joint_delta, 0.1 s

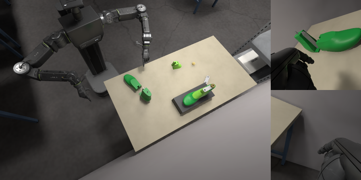R joints 96 70 -107 129 44 -62 100, 493 -234 106, 14 28 -95, 93 -36 3, 61, tips 13 -11 103, 12 89 104, 5 37 62, -8 34 56, -18 33 50. L joints 26 82 -29 117 85 -45 -5, 476 306 110, 12 -8 -99, -81 57 -15, 61, tips 12 11 103, 13 -89 104, 5 -36 63, -8 -34 56, -18 -33 50. Torso joints 705. Base. Camera 963 -157 1099, -28 23 -93, 57 82 3

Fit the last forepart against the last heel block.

R488394506463501522519501t500500500i500500500m500500500r500500500l500500500 L531427490494405455658499t500500500i500500500m500500500r500500500l500500500 T499 B500500500
